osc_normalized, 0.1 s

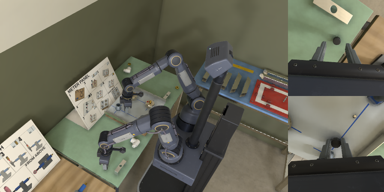R 444 44 77, 0 0 -100, -63 77 0, 23. L 333 429 63, 1 0 -100, -38 93 0, 48. Base. Camera -79 997 1296, 28 -65 -70, -87 -48 10

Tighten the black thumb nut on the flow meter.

[0.002, -0.001, 0.000, -0.001, 0.006, -0.342, 0.99, 0.000, 0.000, 0.000, 0.000, 0.000, 0.000, 0.13, 0.000, 0.000, 0.000]
